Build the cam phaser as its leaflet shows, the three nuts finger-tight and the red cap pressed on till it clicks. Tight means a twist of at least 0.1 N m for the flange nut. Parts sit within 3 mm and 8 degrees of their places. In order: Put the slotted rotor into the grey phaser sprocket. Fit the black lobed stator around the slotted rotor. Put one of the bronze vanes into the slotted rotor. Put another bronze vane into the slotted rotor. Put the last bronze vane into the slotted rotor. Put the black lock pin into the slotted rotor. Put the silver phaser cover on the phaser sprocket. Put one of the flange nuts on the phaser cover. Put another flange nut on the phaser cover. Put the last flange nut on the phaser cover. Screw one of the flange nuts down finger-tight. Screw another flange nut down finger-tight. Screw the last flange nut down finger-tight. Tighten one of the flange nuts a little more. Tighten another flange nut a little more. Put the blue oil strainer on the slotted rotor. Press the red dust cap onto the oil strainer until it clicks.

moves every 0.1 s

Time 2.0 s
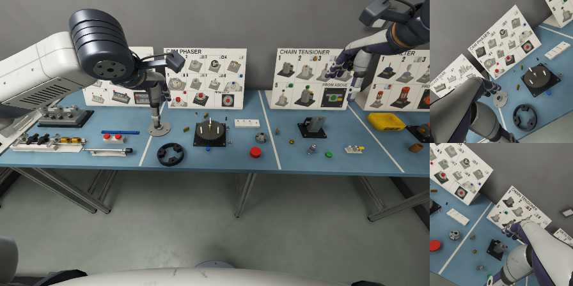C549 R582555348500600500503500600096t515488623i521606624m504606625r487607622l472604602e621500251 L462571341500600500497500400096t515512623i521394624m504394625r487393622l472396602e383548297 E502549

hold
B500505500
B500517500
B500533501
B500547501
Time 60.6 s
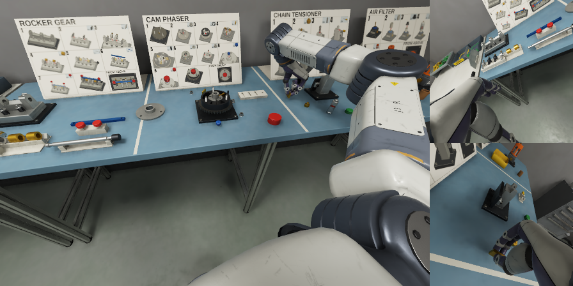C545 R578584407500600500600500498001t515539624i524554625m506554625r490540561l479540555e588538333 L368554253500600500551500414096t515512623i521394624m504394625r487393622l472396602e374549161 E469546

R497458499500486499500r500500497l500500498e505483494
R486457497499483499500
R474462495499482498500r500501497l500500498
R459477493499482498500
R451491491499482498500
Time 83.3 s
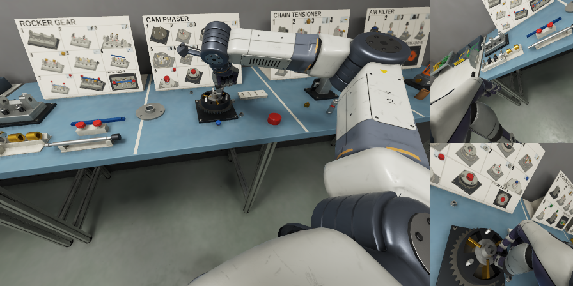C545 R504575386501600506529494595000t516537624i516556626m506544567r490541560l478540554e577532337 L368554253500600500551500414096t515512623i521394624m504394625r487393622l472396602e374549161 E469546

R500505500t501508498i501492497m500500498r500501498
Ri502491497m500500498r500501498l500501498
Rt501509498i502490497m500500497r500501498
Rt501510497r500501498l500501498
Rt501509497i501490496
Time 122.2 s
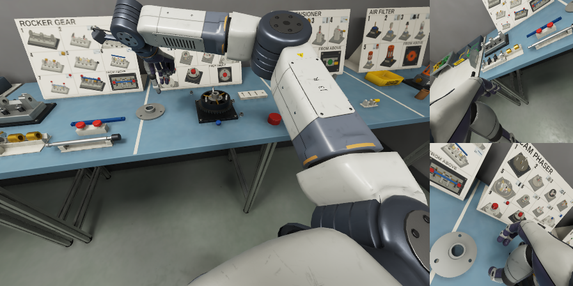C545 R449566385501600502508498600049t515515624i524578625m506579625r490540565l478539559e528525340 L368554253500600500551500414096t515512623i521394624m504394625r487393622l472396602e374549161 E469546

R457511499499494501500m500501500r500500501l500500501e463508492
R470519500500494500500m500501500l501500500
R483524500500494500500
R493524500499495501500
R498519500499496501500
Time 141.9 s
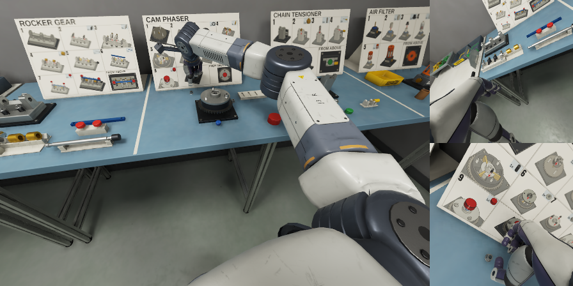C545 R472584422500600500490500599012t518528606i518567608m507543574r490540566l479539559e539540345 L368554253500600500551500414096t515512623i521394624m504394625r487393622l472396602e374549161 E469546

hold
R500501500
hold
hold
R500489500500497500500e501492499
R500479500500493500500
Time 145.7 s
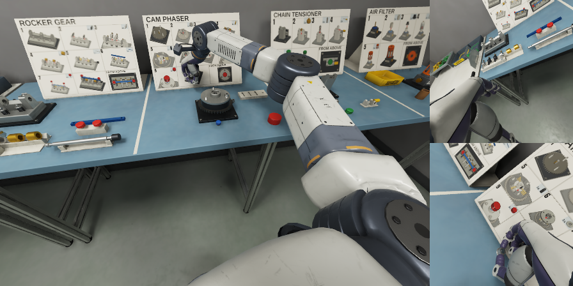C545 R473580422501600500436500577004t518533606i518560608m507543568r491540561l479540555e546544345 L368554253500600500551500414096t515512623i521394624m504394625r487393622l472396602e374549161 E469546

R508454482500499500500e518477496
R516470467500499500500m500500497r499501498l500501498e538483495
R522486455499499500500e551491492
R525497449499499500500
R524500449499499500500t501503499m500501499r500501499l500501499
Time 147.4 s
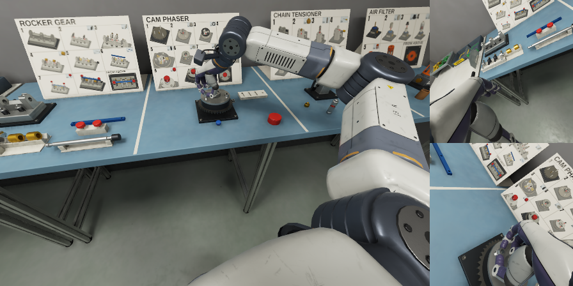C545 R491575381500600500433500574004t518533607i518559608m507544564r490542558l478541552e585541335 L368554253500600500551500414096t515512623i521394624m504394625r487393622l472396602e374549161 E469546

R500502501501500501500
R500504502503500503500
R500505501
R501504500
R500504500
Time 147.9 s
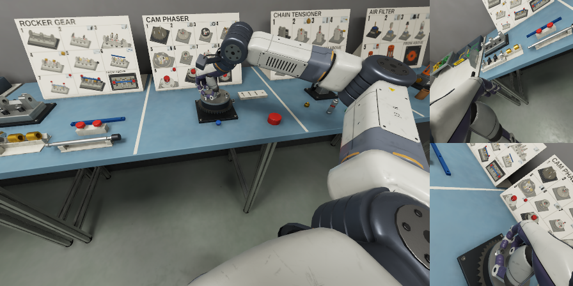C545 R491577381498600502433497574004t518533607i518559608m507544564r490542558l478541552e586542334 L368554253500600500551500414096t515512623i521394624m504394625r487393622l472396602e374549161 E469546

R500504500
R500503500
R500503500
hold
hold
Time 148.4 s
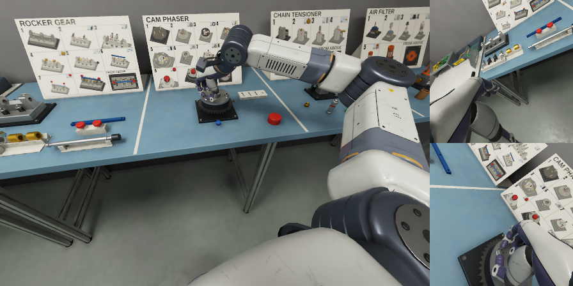C545 R491578381498600503433497574004t518533607i518559608m507544564r490542558l478541552e587542334 L368554253500600500551500414096t515512623i521394624m504394625r487393622l472396602e374549161 E469546

Rt500502499i501497498r500501500
Rt500501499i500499499r500501500
Rt500499500i500501500r500499500
Rt500496501i499503500r500499500
Rt500494501i499506500
Rt499496500i499506500m500499504r500500503l500500502
Rm500500506r500500504l501498505
Rm500500506r500499503
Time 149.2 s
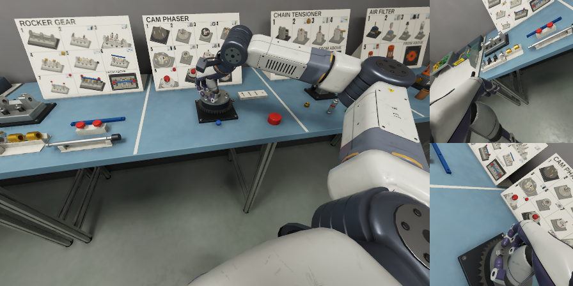C545 R491578381498600502433497574012t517527607i517566608m507544568r490541560l478541554e587542334 L368554253500600500551500414096t515512623i521394624m504394625r487393622l472396602e374549161 E469546

Rm500500506r500500502l500500503
R500496500r500500502l500500502
R500492500r500500502
R500487500r500500502l501499502
R500484501r500500502l500500501
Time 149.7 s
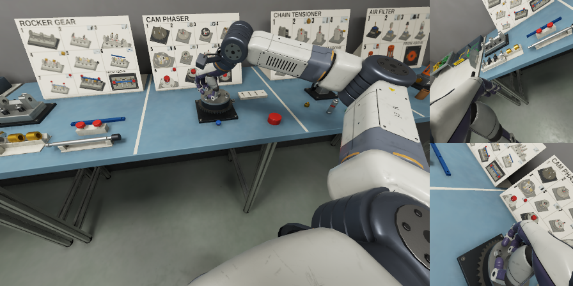C545 R491575381498600502433497574012t517527607i517566608m507543574r490541563l479540558e586542334 L368554253500600500551500414096t515512623i521394624m504394625r487393622l472396602e374549161 E469546

R503480503r500500502l500500501
R509479507500502500500l500500501
R520484516500506500500r500499501
R531490524499509500500e511497493
R537496530499511499500r500500501
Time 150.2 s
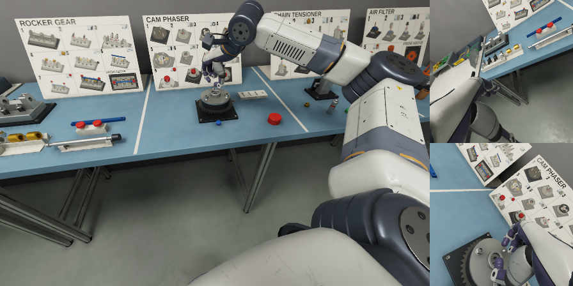C545 R499567388498600502439497579013t517527607i517566608m507543574r490540566l479539560e588540333 L368554253500600500551500414096t515512623i521394624m504394625r487393622l472396602e374549161 E469546

R539499531499511499500m499500501
R538504531499511499500
R536510529499511500500
R527521521500511499500
R516530513500511499500
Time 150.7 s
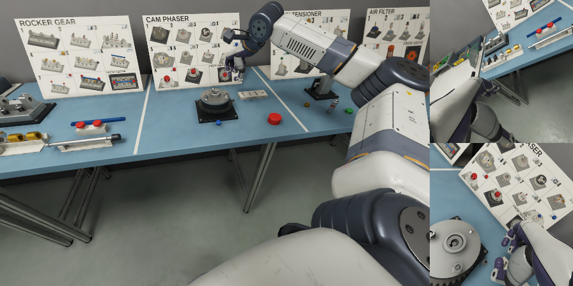C545 R517570402499600500455499590013t517527607i517566608m506543574r490540566l479539560e593542330 L368554253500600500551500414096t515512623i521394624m504394625r487393622l472396602e374549161 E469546

R507533505500512499500
R502529501500511499500e502503499
R500522500500508499500
R499515500500506500500
R499509500
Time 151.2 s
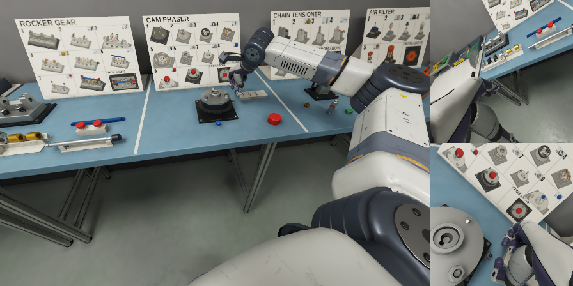C545 R519584404500600500471500596013t517527607i517566608m506543574r490540566l479539560e593545331 L368554253500600500551500414096t515512623i521394624m504394625r487393622l472396602e374549161 E469546

hold
hold
hold
R500509500500504500500
R501518500500509500500
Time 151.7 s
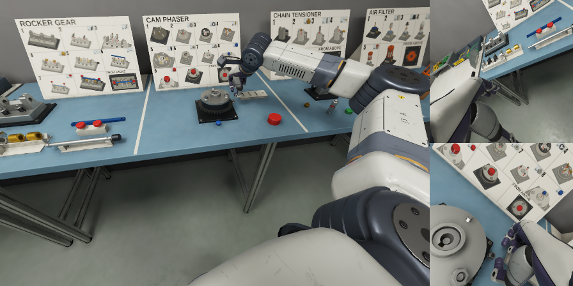C545 R519588404500600500476500597013t517527607i517566608m506543574r490540566l479539560e593545331 L368554253500600500551500414096t515512623i521394624m504394625r487393622l472396602e374549161 E469546

R501522500499509500500
R500520500500507500500
R500516500500504500500
R500512500500502500500
R500506500
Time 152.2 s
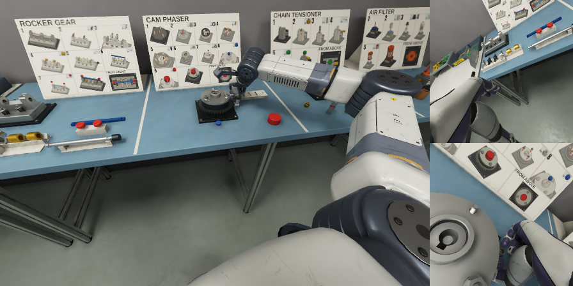C545 R519596404500600500485500599013t517527607i517566608m506543574r490540566l479539560e592548331 L368554253500600500551500414096t515512623i521394624m504394625r487393622l472396602e374549161 E469546

R500502500
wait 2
Rt501505500i501495500
hold
Ri500495500
Rt500502500i500495500
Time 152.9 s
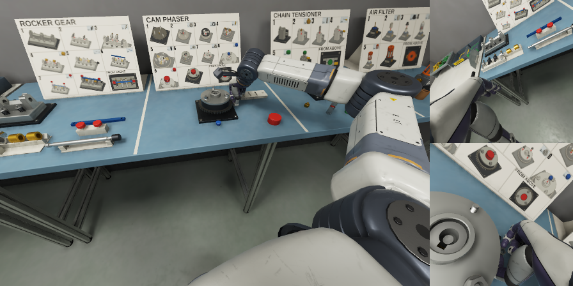C545 R519596403500600500485500599006t518532607i518562608m506543574r490540566l479539560e592548331 L368554253500600500551500414096t515512623i521394624m504394625r487393622l472396602e374549161 E469546

Ri500495500
Rt500498500i501495500
Rt500499499i500499499
Rt500502498i500498498m500500498r500500498l500500499
Rt500504498i500498498m501500497r500500497l501500497
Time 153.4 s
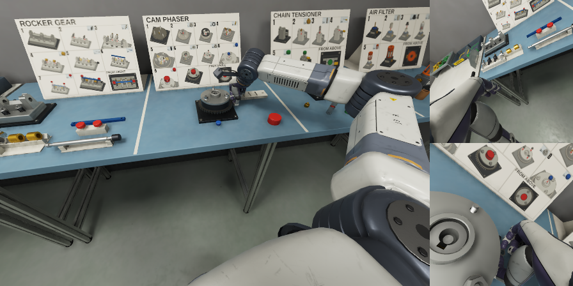C545 R519596403500600500485500599005t518531606i518559608m506543574r490540566l479539560e592548331 L368554253500600500551500414096t515512623i521394624m504394625r487393622l472396602e374549161 E469546

Ri501496498
R500495500m500500497r500500497
R500487501m500500497r500500497l500500498
R500478501500494500500m500500497l500500498
R500473500500482499500m500500497r500500497l500500498
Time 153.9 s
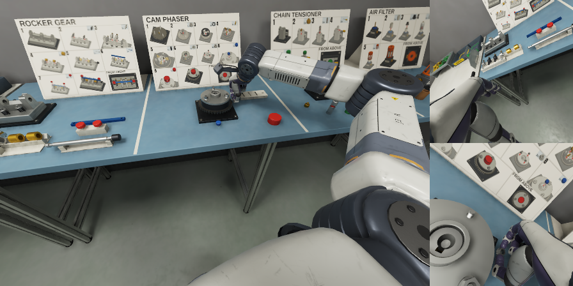C545 R519591404500600500482500598004t518532607i519559608m506543569r490540561l479539556e592547331 L368554253500600500551500414096t515512623i521394624m504394625r487393622l472396602e374549161 E469546

R500470500500473500500m500500497r500500497l500501498
R500467500500470500500e504491496
R497466499500470500500m500501498r500501498l500501498
R492466498500470500500
R484472497500469500500
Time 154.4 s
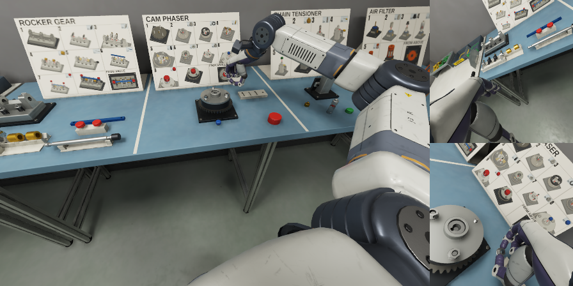C545 R518574403501600500436501577004t518532607i519559608m506544565r491541558l479541553e593542331 L368553253500600500551500414096t515512623i521394624m504394625r487393622l472396602e374549162 E469546

R476481495500469500500m500500499r499501499
R471490494500469500500
R470497494500469500500
R473502495500469500500
R476504495500469500500
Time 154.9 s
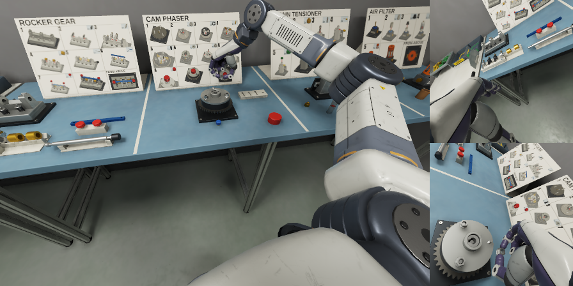C545 R506568401501600500407500536004t518532607i519559608m506544565r490542557l478541552e580542337 L368554253500600500551500414096t515512623i521394624m504394625r487393622l472396602e374549161 E469546

R480507496500470500500e471501512
R485510497500470500500e470501511
R491511498500474500500e474503509
R496512499500481500500e481505506
R499508500500489500500
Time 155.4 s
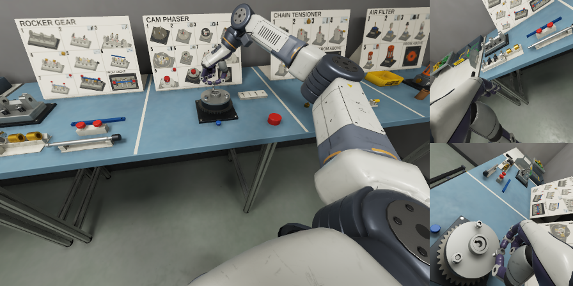C545 R497574399500600500401500483004t518532607i519559608m506544564r490542557l478541552e567544343 L368554253500600500551500414096t515512623i521394624m504394625r487393622l472396602e374549161 E469546

R501504500500495500500
hold
hold
hold
R500503501500500501500
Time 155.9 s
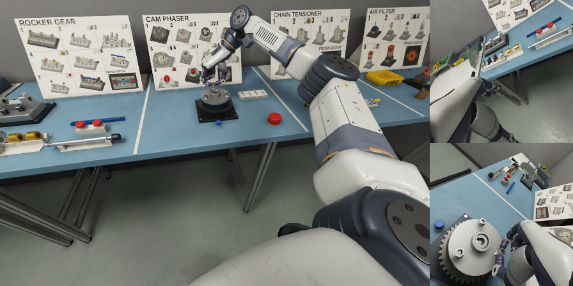C545 R497575399500600501402500479004t518532607i519559608m506544564r490542557l478541552e566544343 L368554253500600500551500414096t515512623i521394624m504394625r487393622l472396602e374549161 E469546

R499505501500500503500
R499505501
R500503500
R500503500
R500503500
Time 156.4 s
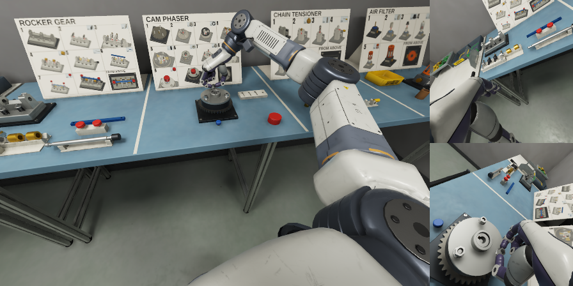C545 R497577399497600501402498479004t518533606i519559608m506544564r490542557l478541552e567545343 L368554253500600500551500414096t515512623i521394624m504394625r487393622l472396602e374549161 E469546

R500504500
R500504500
hold
hold
Ri500496498
Rt500501500i500499500
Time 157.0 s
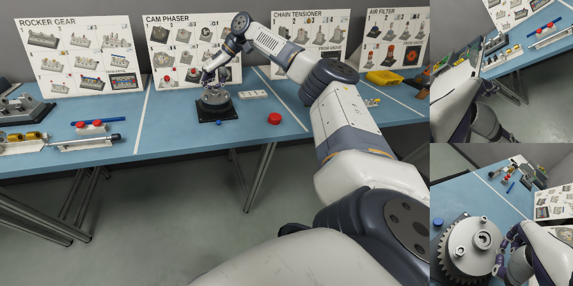C545 R497578399498600500402498479004t518533606i518559608m506544564r490542557l478541552e567546343 L368554253500600500551500414096t515512623i521394624m504394625r487393622l472396602e374549161 E469546

Rt500499500i500501500
Rt500496501i500503500
Rt500494502i500506500
Rt500495501i499507500m500499504r500500503l500500502
Rt499498499i499504500m500500506r500499504
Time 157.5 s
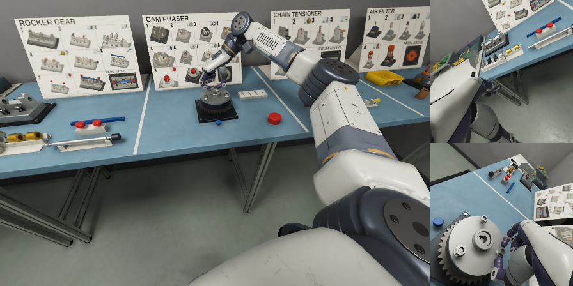C545 R497578399498600500402498479013t518527608i518566608m506544566r490541559l478541553e567546343 L368554253500600500551500414096t515512623i521394624m504394625r487393622l472396602e374549161 E469546

Rm500499507l500499505
Rm500500506r500498504
R500496500l500500503
R500492500r500499503l500500502
R500487500l501500501
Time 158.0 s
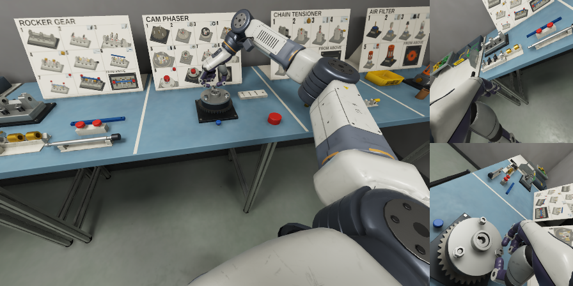C545 R497576399498600500402498479013t517527606i517567608m506543574r490539564l478540558e566545343 L368554253500600500551500414096t515512623i521394624m504394625r487393622l472396602e374549161 E469546

R500486500
R500490500r500501501l501499501
Rr500501501
Rm500500501r500501501
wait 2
Rt501497504i499504505
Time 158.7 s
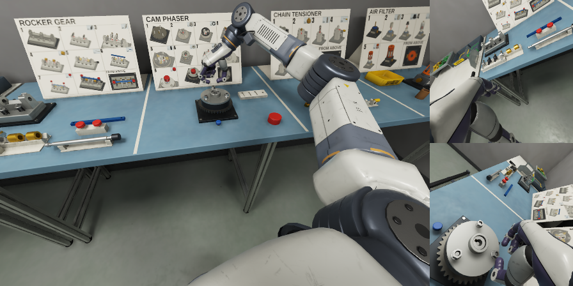C545 R497572399498600501402498479013t517527606i517567608m507543574r490540566l479539560e566544343 L368554253500600500551500414096t515512623i521394624m504394625r487393622l472396602e374549161 E469546

Rt501487514i498516515
Rt502476518i498530516
Rt499469513i499533509
Rt499473504
Rt497485499i501509498
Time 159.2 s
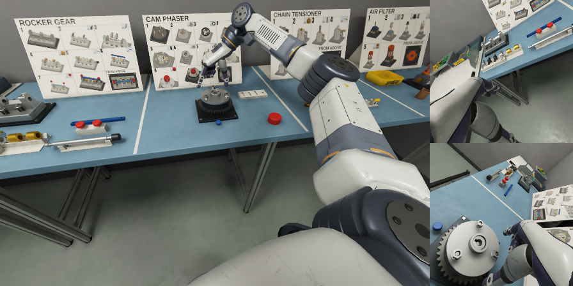C545 R497572399498600500402498479067t517492624i515604624m506543575r490540566l479539560e566544343 L368554253500600500551500414096t515512623i521394624m504394625r487393622l472396602e374549161 E469546

Rt498493498
Rt498497499
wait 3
R500498500t500512501i500489500
R500496500
R499495500t500513501
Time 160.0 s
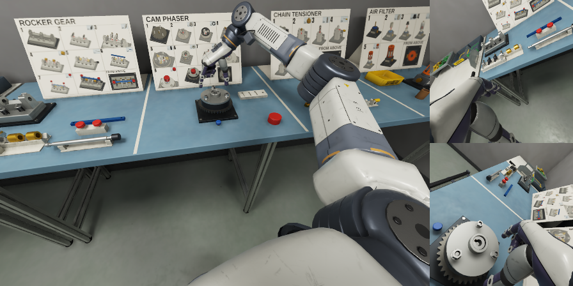C545 R497572399498600500402498479056t515497624i516592626m506543575r490540566l479539560e565544343 L368554253500600500551500414096t515512623i521394624m504394625r487393622l472396602e374549161 E469546

R499495500t500512500i500490499
R500495500t500513500i500488500
R500494500500501500500t500512500i500487500
R500493500500502499500t500511500i500488500
R500493500500502499500t500510500i500488500
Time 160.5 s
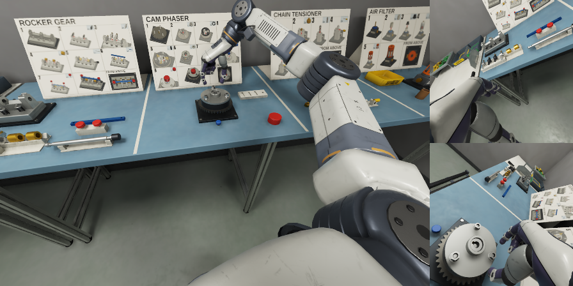C545 R497569399498600501402498480031t515514624i516576625m506543575r490540566l479539560e565542343 L368554253500600500551500414096t515512623i521394624m504394625r487393622l472396602e374549161 E469546

R500493500500502499500t500509500i500490500
R500494500500502499500t500509500i500496500
R500496499500502499500t500500499i500498500
R500498498500502499500t500504499i500493499m500500498r500500498l500500498
R501500498t499500500i500499500m499500500r500500501l501500500
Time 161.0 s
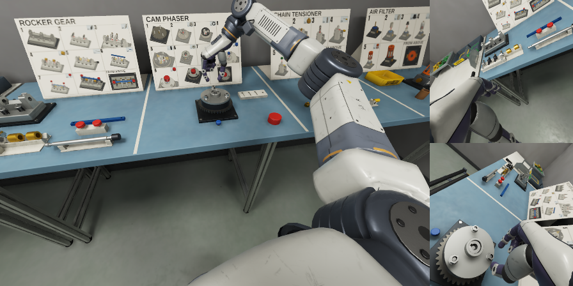C545 R497566399500600501401500484017t515523624i516566625m507543574r490540565l479539559e565541343 L368554253500600500551500414096t515512623i521394624m504394625r487393622l472396602e374549161 E469546

R501503499500502500500t500506500i500497499m500500499r500500499l500500499
R500505500t500502501i499503501m500500501r500500501l500500501
R500505500t501502500i500498500
R500509500t500505499i500494499m500500497r500501498l500501498e503500500
R500514500t500501500i500501500m499500500r500500501l500500501
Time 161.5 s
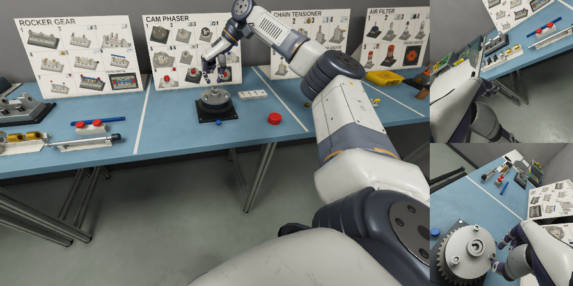C545 R497569399500600501401500486011t515527624i516563625m506543574r490540565l478539559e567542342 L368554253500600500551500414096t515512623i521394624m504394625r487393622l472396602e374549161 E469546

R500514500m500500501r500500501
R500511500l500500501
R500505500
hold
Rl501500500
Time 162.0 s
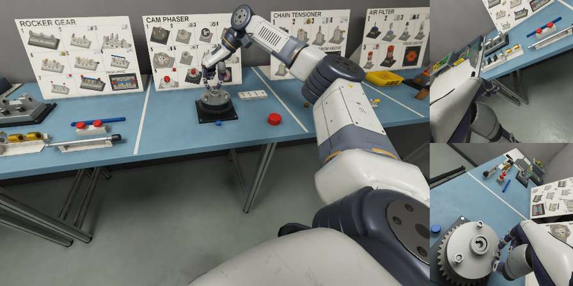C545 R497574399500600501401500486012t515528624i515566625m506543575r490540566l479539559e568544342 L368554253500600500551500414096t515512623i521394624m504394625r487393622l472396602e374549161 E469546

hold
Rt500506500i500495500
Rt500505500
Rt500505500i500495500
R500500500500501500500t500505500i500495500
R500500500500503500500i501495500
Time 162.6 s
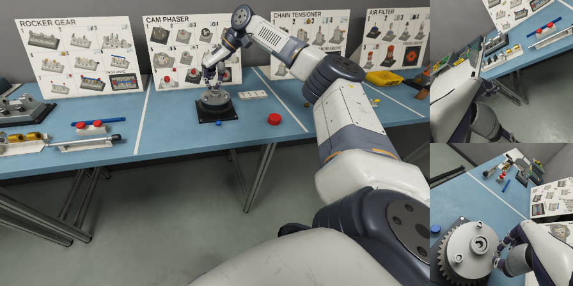C545 R497574399500600501401500487003t515533625i516560626m506543574r490540566l479539559e568544342 L368554253500600500551500414096t515512623i521394624m504394625r487393622l472396602e374549161 E469546

R500500500500507500500t499500500i501494500
R500500500500512500500t500503499i500497499
R500501500500521499500t501507498i501493498m500500498r500500499l500500499
R501501500500530500500t502513496i502490496m500500497r500500497l500500497
R501500500500539500500t502513496i502489496e527493488
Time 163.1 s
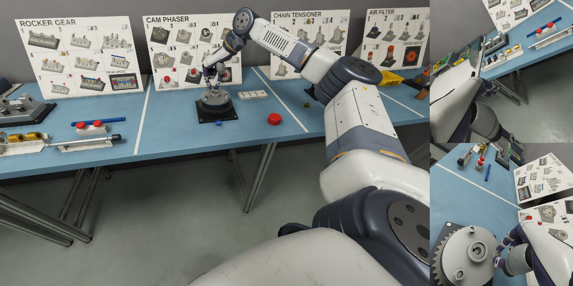C545 R497574399501600500403500523001t514535624i516558626m506543572r490540564l479540558e575544340 L368554253500600500551500414096t515512623i521394624m504394625r487393622l472396602e374549161 E469546

R501500500500545500500m500500497r500500497
R500500500500548500500m500500497r500500497l501501498
R500500500500548501500t502510497m500500497l501501498
R500500500500549501500m500500497r500500497l501501498
R500500500500551500500m500500497r500500497l500500498e486486504
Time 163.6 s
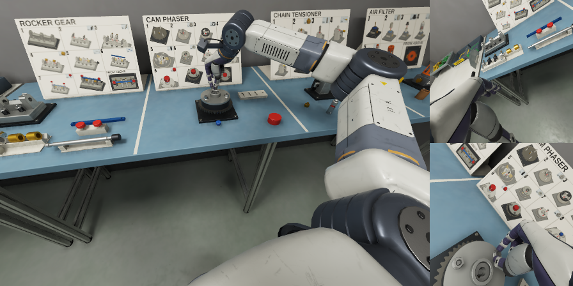C545 R498574399500600500455500589001t515535624i516558626m507544568r490540560l479541554e581539336 L368554253500600500551500414096t515512623i521394624m504394625r487393622l472396602e374549161 E469546

R500500500500553499500
R500500500500554499500m500500497r500501497l500500498
R500500500500555500500e459486511
R500500500500555500500
R500500500500556499500t503511496m500501498r499501499l500501499
